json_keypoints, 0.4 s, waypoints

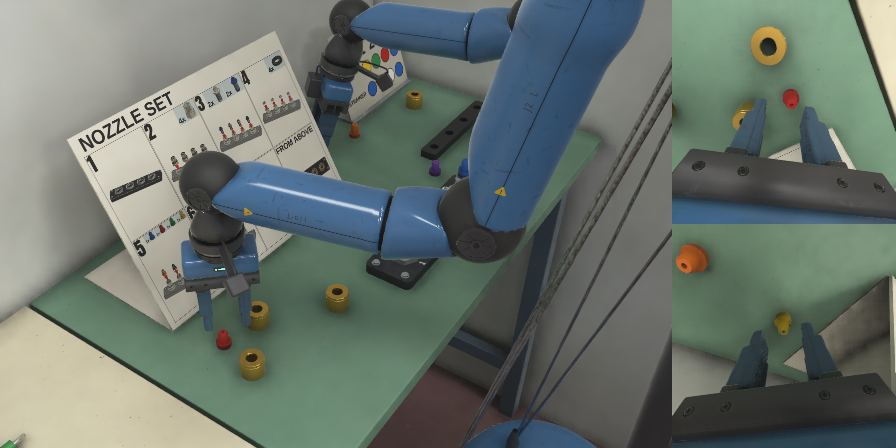R 611 -113 51, 18 19 -97, -71 71 1, 40. L 443 341 50, 0 -1 -100, 71 71 0, 40. Base. Camera -109 891 812, 44 -65 -62, -82 -57 1
{"right": {"points": [589.9, -135.2, 167.0, 632.1, -134.0, 50.8, 589.9, -91.7, 51.3]}, "left": {"points": [443.2, 341.6, 170.1, 464.5, 361.8, 50.0, 422.2, 319.5, 50.2]}, "base": [0.0, 0.0, 0.000]}

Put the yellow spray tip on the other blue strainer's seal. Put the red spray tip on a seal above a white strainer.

{"right": {"points": [589.7, -135.5, 167.1, 631.9, -134.2, 50.9, 589.7, -91.9, 51.4]}, "left": {"points": [444.3, 349.6, 167.8, 465.9, 370.8, 47.9, 423.6, 328.4, 47.7]}, "base": [-0.1, 0.0, 0.000]}
